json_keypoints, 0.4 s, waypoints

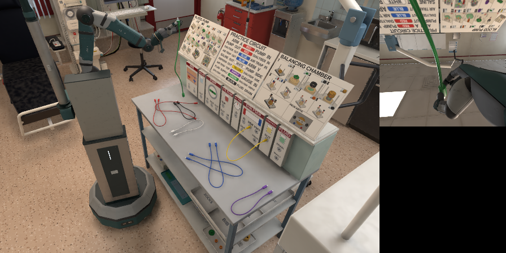R 3 -544 1540, -51 -44 74, 62 -78 -3, 5, tips 18 32 107, 19 59 108, 7 45 62. Base. Camera -1415 -187 1978, 74 -22 -64, -28 -96 0
{"arm": {"points": [63.6, -491.9, 1451.4, -5.3, -534.5, 1540.9, 10.4, -554.2, 1540.0], "thumb": [18.1, 32.1, 106.6], "index": [19.2, 59.2, 108.2], "middle": [6.5, 45.5, 62.4]}, "base": [0.0, 0.0, 0.000]}

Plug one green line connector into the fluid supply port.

{"arm": {"points": [63.5, -491.8, 1451.5, -3.7, -536.5, 1540.9, 8.8, -552.1, 1540.2], "thumb": [17.9, 36.4, 104.4], "index": [20.5, 49.1, 102.2], "middle": [6.6, 45.4, 62.5]}}
